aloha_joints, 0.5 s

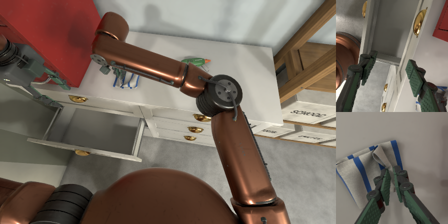R joints 119 8 -63 67 88 -85 -98, 664 298 38, 12 26 -96, -6 96 26, 10. L joints 155 113 -102 126 122 -110 135, 473 433 140, 0 0 -100, 100 -2 0, 60. Torso joints 126. Camera 282 10 587, 38 6 -92, 16 -99 0
[2.699, 1.977, -1.776, 2.191, 2.126, -1.916, 2.360, 0.44, 2.080, 0.142, -1.107, 1.163, 1.531, -1.482, -1.709, 0.07, 0.126]

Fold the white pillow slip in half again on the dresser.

[2.699, 1.977, -1.776, 2.191, 2.126, -1.916, 2.359, 0.44, 2.119, 0.054, -1.102, 1.029, 1.529, -1.475, -1.748, 0.14, 0.126]
